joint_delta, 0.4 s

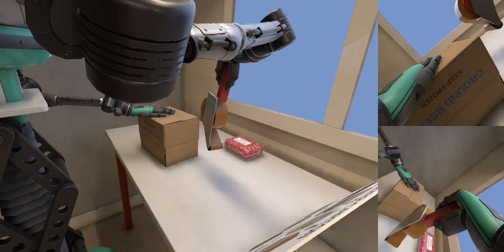R joints 37 58 -29 84 121 -68 -79, 509 -260 357, 26 39 -88, 16 89 44, 17, tips 16 30 125, 22 62 125, 5 62 125, -12 56 120, -28 60 109. L joints -3 27 -36 106 -18 -29 43, 446 63 130, 44 -17 -88, -83 30 -47, 29, tips 56 -104 74, 26 -143 97, 4 -153 102, -18 -146 96, -40 -122 86. Torso joints 440. Base. Camera 39 -647 435, 61 72 -34, 77 -64 1

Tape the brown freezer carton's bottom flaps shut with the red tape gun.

R539474518589528507593486t504536484i498482493m499492497r500499500l500500500 L502498496487499501497501t501501501i501500500m500502502r500501502l500501502 B500500500
